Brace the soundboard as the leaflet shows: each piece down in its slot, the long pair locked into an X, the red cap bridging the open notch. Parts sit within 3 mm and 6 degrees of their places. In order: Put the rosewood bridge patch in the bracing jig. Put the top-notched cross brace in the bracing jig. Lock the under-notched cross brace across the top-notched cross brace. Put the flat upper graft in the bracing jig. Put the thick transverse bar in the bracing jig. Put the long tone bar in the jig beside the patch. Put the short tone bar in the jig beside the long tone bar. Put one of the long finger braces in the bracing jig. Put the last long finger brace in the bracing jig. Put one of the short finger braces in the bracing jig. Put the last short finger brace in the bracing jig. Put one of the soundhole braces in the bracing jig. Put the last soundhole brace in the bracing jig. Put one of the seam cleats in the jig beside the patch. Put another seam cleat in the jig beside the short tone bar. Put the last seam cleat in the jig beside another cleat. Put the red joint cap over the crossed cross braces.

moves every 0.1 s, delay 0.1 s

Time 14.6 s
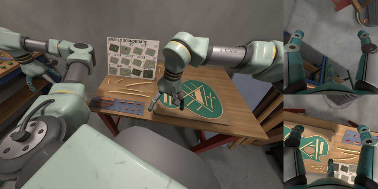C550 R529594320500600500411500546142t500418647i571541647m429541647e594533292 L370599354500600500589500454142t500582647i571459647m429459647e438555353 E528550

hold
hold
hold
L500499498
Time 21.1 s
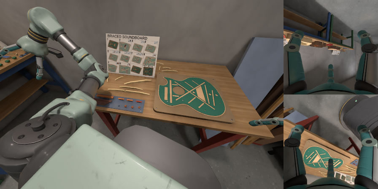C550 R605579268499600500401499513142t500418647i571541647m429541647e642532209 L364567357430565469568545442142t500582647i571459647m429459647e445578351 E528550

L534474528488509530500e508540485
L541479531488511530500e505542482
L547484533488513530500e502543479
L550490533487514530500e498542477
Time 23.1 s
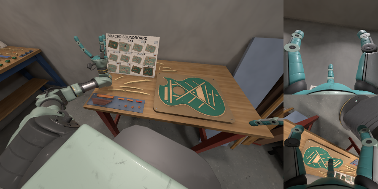C550 R605579268499600500401499513142t500418647i571541647m429541647e642532209 L447549386506403523574489433142t500582647i571459647m429459647e397593321 E528550

L601531481539466567500e504482515
L588549490544466564500e504482514
L573563502548467562500e504482513
L554572515552468559500e504481513
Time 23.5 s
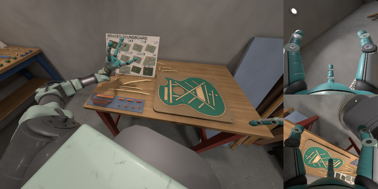C550 R605579268499600500401499513142t500418647i571541647m429541647e642532209 L482561380570429501570568478142t500582647i571459647m429459647e397588325 E528550

L536573526555470556500e503481512
L519564532556475550500e503481511
L508545531553483542500
L503522522548493534500
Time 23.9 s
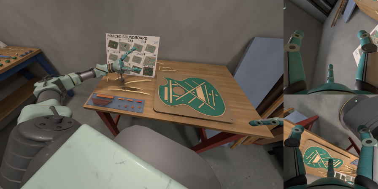C550 R605579268500600500401499513142t500418647i571541647m429541647e642532209 L494586388599484502513588546142t500582647i571459647m429459647e398582328 E528550

L504499508541503526500
L506481493534511520500e506482511
L508470481527517517500e507482511
L506466474522519516500e508484511
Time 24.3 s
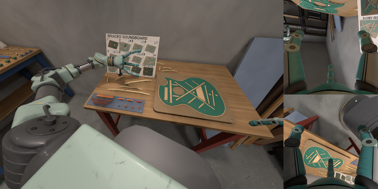C550 R605579268500600500401499513142t500418647i571541647m429541647e642532209 L496587391599513498494558581142t500582647i571459647m429459647e399575332 E528550

L503467473519519516500e508484510
L498470476518516517500e508484510
L493473480517513519500e507483509
L489476486516510520500e507481509
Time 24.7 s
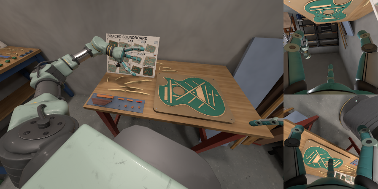C550 R605579268499600500401499513142t500418647i571541647m429541647e642532209 L497578382593534483503538593142t500582647i571459647m429459647e401570335 E528550

L486478490514507520500e507483508
L484481494513504520500e507482508
L482485498513502520500e506485506
L480491501512500521500e505485505
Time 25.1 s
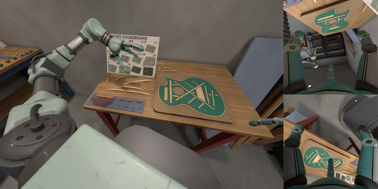C550 R605579268499600500401499513142t500418647i571541647m429541647e642532209 L492572379581557484503523597142t500582647i571459647m429459647e402564337 E528550

L477500503511499522500e504486504
L475511504509499524500
L471521505508499526500
L469528505506499526500
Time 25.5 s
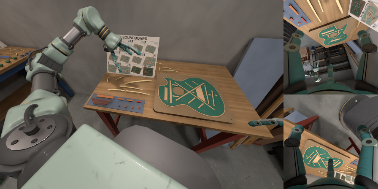C550 R605579268499600500401499513142t500418647i571541647m429541647e642532209 L484574381563577493498511599142t500582647i571459647m429459647e403559338 E528550

L468531504505500525500
L469530503504500523500
L469528502503500521500
Re499500502 L470524501502500520500e499492499
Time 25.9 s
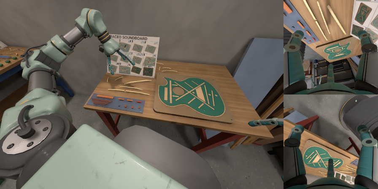C550 R605580268499600500401499513142t500418647i571541647m429541647e642532209 L472585383539592498496504600142t500582647i571459647m429459647e402556337 E528550

L471521500501501518500e499493499
L473517500501500516500e500494500
L475515500501500515500e500495499
L477512500501500513500
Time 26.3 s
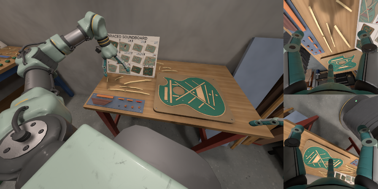C550 R605579268499600500401499513142t500418647i571541647m429541647e642532209 L462592383520598499495502600142t500582647i571459647m429459647e401553337 E528550

L479510499501500512500
L481508499500500510500
L484507499500500509500
L487505499500500507500
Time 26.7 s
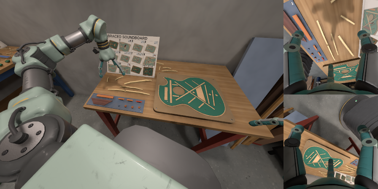C550 R605579268499600500401499513142t500418647i571541647m429541647e642532209 L455596384507600499495501600142t500582647i571459647m429459647e401552336 E528550

L490503499500500506500
L493502498
L496501498
L498500498501500501500
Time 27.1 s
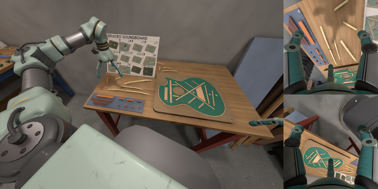C550 R605579268499600500401499513142t500418647i571541647m429541647e642532209 L452597384501600499495501600142t500582647i571459647m429459647e401551336 E528550

L499499499
hold
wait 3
L500497498
hold
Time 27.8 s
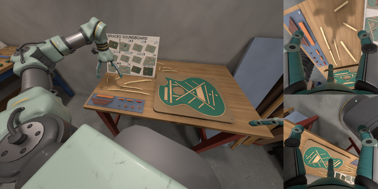C550 R605579268499600500401499513142t500418647i571541647m429541647e642532209 L451598384500600500495500600142t500582647i571459647m429459647e400552336 E528550

hold
hold
hold
L494502486500502500500t500492500i493504500m507504500
L488507472500504500500t500488500i490506500m510506500
